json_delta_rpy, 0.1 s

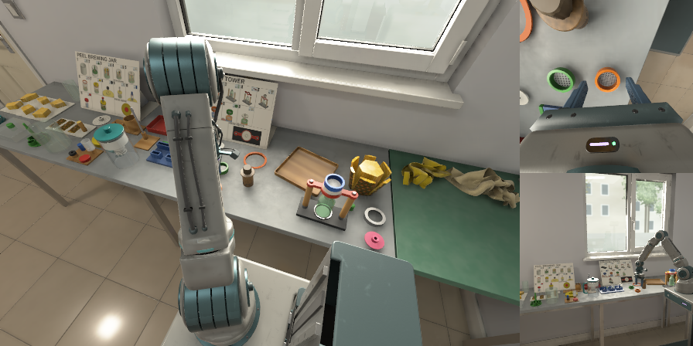R 281 -390 76, 0 0 -100, -26 97 0, 71. Base. Head -72 49. Camera -53 76 734, 21 -63 -75, -95 -32 0

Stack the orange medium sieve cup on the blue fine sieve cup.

{"arm": {"position": {"x": 3.9, "y": 1.2, "z": -13.1}}}
